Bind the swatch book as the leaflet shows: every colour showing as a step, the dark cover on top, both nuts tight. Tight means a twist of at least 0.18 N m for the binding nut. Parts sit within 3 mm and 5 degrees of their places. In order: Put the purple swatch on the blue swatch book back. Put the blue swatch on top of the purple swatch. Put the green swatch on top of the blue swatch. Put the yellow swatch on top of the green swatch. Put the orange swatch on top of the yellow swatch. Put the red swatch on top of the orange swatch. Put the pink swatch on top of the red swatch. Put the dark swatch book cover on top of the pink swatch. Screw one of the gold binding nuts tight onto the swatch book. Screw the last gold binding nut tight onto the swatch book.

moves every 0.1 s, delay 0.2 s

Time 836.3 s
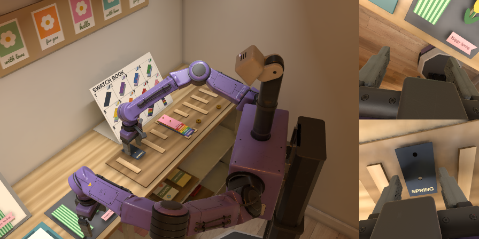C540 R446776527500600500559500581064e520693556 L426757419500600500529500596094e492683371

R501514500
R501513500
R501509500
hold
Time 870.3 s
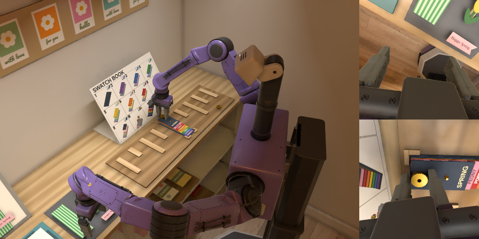C540 R479776583500600500595500470031e543669565 L426757419500600500529500596094e492683371

R500500500500423500500
R500500500500424500500
R501500500500424500500e515521524
R500499500500424500500
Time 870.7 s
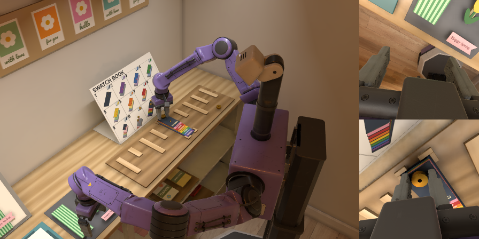C540 R479775583500600500583500556031e548675575 L426757419500600500529500596094e492683371

R500500500500423500500
R500499501500423500500e512523519
R501500501500423500500
R500500501500424500500
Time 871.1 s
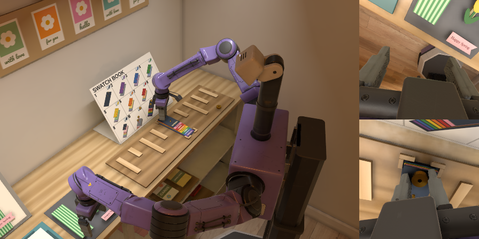C540 R479775583500600500508500600031e553682582 L426757419500600500529500596094e492683371

R500500500500424500500e508520512
R500500500500424500500
R500500500500423500500
R500500500500423500500
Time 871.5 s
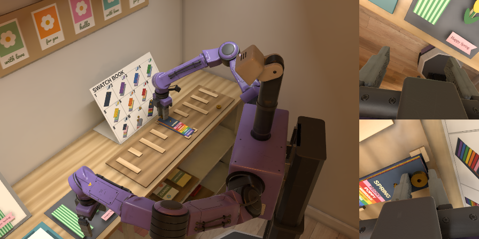C540 R479775584500600500427500568031e556689588 L426757419500600500529500596094e492683371

R500500500500423500500e505518508
R500500500500424500500
R500500500499424500500
R500501500499424500500
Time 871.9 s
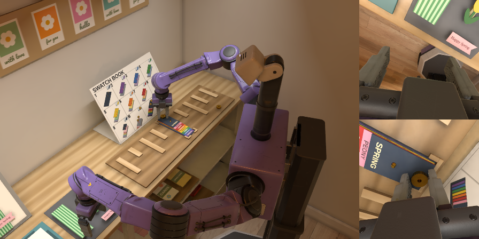C540 R478775584501600500400501496031e558694590 L426757419500600500529500596094e492683371

R501501499499427500500
R501500499500448501500
R500500499500472501469
hold
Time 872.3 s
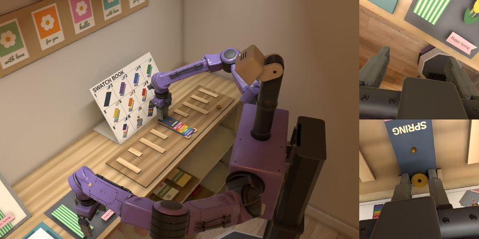C540 R478775583501600500440500420031e559699592 L426757419500600500529500596094e492683371

R500500500
hold
R500500500500504500500
R500500500500525500500e500500500
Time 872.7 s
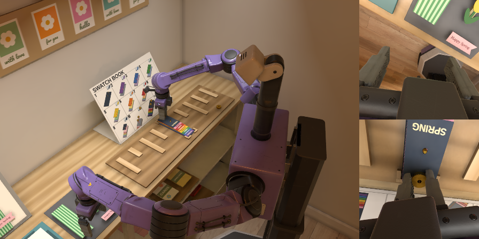C540 R479775583500600500472500404023e560700592 L426757419500600500529500596094e492683371

R500500500500549500500
R500500500500568500500
R499500500500575500500
R499500500500577500500e496487495
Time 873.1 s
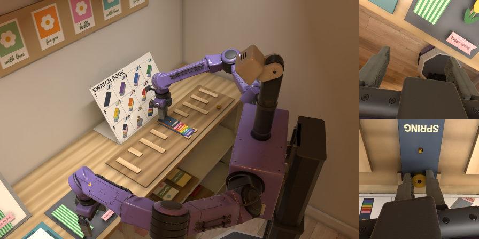C540 R479775583500600500450500413023e560700592 L426757419500600500529500596094e492683371

R500500500500577500500
R500500501500577500500
R500500501500576500500e495485493
R500500501500577500500
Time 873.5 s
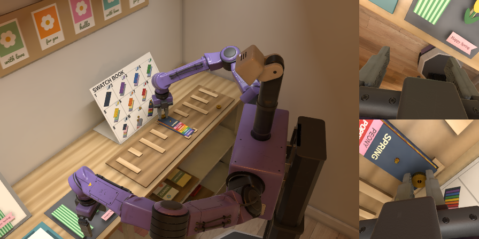C540 R478776583500600500404500472023e558695591 L426757419500600500529500596094e492683371

R500500500500577500500
R500500500500577500500e493481489
R501501500500577500500
R501501500500577500500
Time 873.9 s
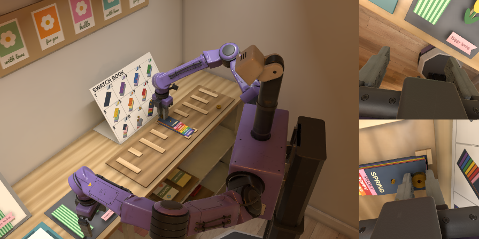C540 R478776584500600500418500558023e556689588 L426757419500600500529500596094e492683371

R501500500500577500500e489479483
R501500499500576499500
R501500499500576499500e487480480
R501500499500576500500
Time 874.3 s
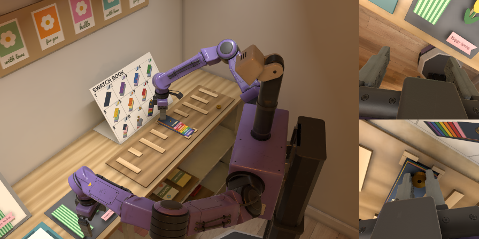C540 R478776584499600500506500600023e553682583 L426757419500600500529500596094e492683371

R501500499500577500500
R501500499500577500500e484482473
R501500499500578500500
R501500499500578500500
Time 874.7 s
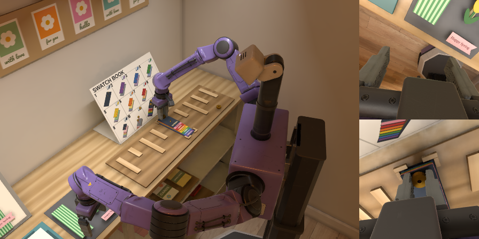C540 R479776584500600500581500558023e549675576 L426757419500600500529500596094e492683371

R501500499500578500500e482487470
R500500499500578500500
R500500499500574500500
R501500500500553500500
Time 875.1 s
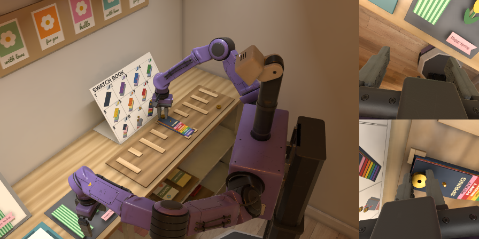C540 R479776584500600501596500473024e543670566 L426757419500600500529500596094e492683371

R501500500500529500500
hold
hold
hold
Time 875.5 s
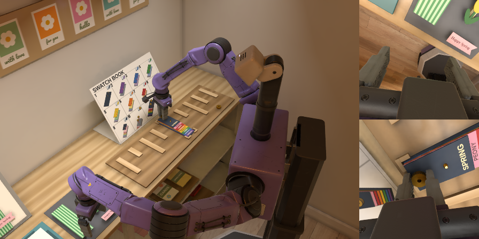C540 R479776583500600501559500419024e538667558 L426757419500600500529500596094e492683371

R501500499500514500500
R501500499500525500500e495499493
R500500499500525500500
hold
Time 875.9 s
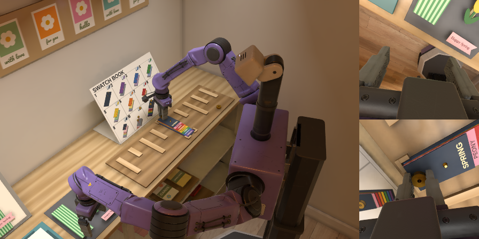C540 R479776584500600500555500417023e538667557 L426757419500600500529500596094e492683371

R501500500500507500500
hold
hold
R501500500500502500515
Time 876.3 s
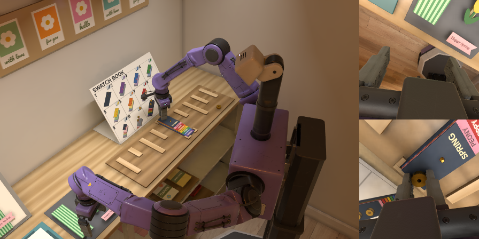C540 R479776583500600501537501407024e537667556 L426757419500600500529500596094e492683371

R501500500500502500512
hold
hold
R500499500
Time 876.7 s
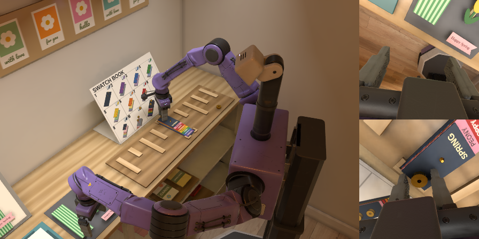C540 R479776583500600501536500407036e537667556 L426757419500600500529500596094e492683371

R502492500
R506484501500498500500
R520483507500488500505
R536489514500474499500
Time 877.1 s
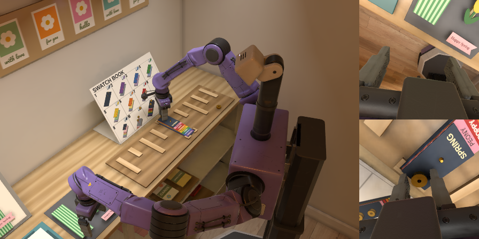C540 R479775584500600501535500406036e537667555 L426757419500600500529500596094e492683371

R550496520500458499497e545488528
R557499522499447499500
R561501521499440500500
R564501521500437500500
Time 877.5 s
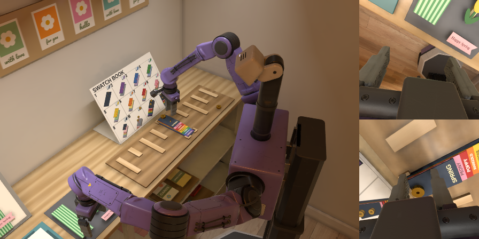C540 R491771588500600501563501422038e547662559 L426757419500600500529500596094e492683371

R565501520500436500500
R564500521500437499500e557498515
R560500520500440499500e532489494
R556501521500443499500e507481476
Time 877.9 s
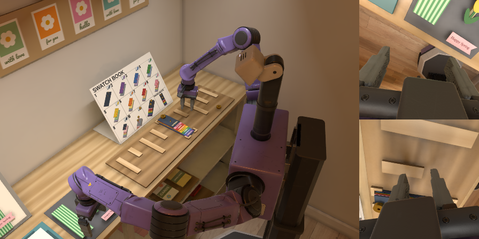C540 R512771595499600500599501484038e568660570 L426757419500600500529500596094e492683371

R553500520501445499500e493479469
R553498520501445499500e490482471
R553499519501443499500e493487478
R554503519500440499500e497493488
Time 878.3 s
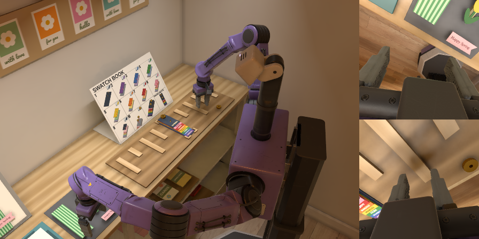C540 R529771601499600500591501542038e576656566 L426757419500600500529500596094e492683371

R547510516500441499500e501499499
R534515511500448500500e503504508
R519517506500461500500e504506511
R509512503500477500500
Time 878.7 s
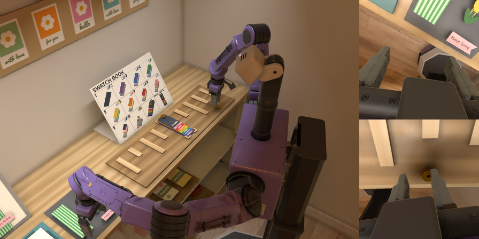C540 R548773608499600500538501593038e576653561 L426757419500600500529500596094e492683371

hold
hold
hold
hold
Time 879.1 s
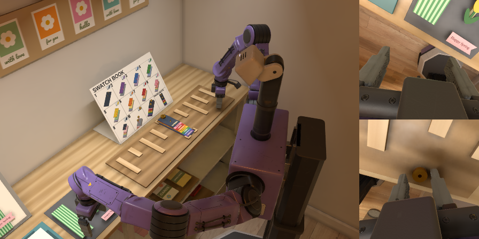C540 R552776609499600499511501599038e577655564 L426757419500600500529500596094e492683371

R500504500501500499500
R500508500e490503503
R500512500e487504504
R500512501e488505505
hold
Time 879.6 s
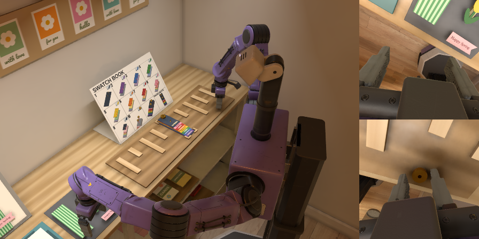C540 R552777609500600500511500599038e576655565 L426757419500600500529500596094e492683371

R501504501500500500462
hold
hold
R500500499
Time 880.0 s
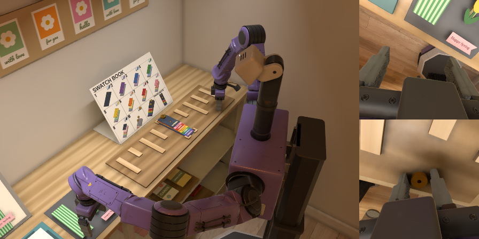C540 R552781609500600500511500599025e573656566 L426757419500600500529500596094e492683371

R500498500
R500490500e498494492
R498480500500498500500e497490484
R492472496500486500500e493486476
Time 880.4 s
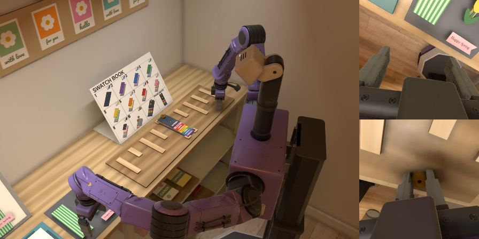C540 R552781609500600500511500599024e573656566 L426757419500600500529500596094e492683371

R482471490500471500500e490487473
R468479482500454500500e481490475
R455490476500441500500e481495483
R446498472499434500500e486500493
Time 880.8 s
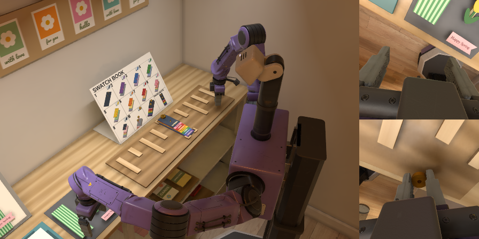C540 R548772607500600501492499600024e571652559 L426757419500600500529500596094e492683371

R442501471499431500500e494503503
R441500471499430500500e497506509
R441500471500430501500e496508514
R441499470500430501500e494510516
